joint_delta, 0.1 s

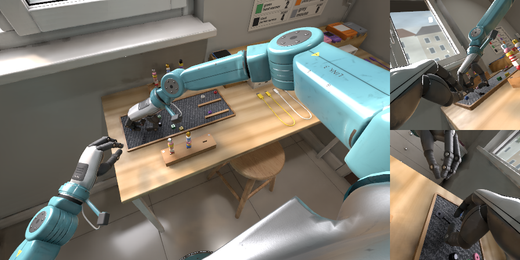R joints 90 30 -107 78 109 -25 -33, 581 -69 15, 5 11 -99, 42 90 12, 8, tips 17 29 106, 18 61 107, 6 43 73. L joints 23 29 -43 102 -35 1 74, 519 22 55, 50 -64 -59, -54 30 -78, 2, tips 15 -38 124, 21 -55 125, 4 -56 125. Torso joints 228. Base. Camera 166 -36 523, 52 -29 -80, -49 -87 0

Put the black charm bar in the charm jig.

R491497505491502499490497t500503500i500500501m500500501 L500500500500500500500499t500500500i500500500m500500500 B500500500
